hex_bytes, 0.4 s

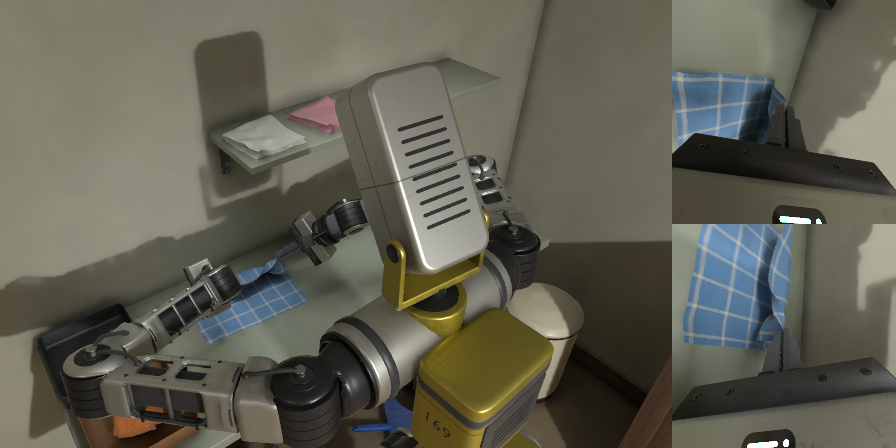R -126 834 985, -76 63 15, -56 -76 33, 2. L -303 833 866, -44 66 62, -42 -75 50, 2. Base. Camera 917, 0 60 80, 100 0 0

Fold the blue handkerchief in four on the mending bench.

8F55E97E48D27D072CFFF83A5E47A088E8047FDFFF800800800
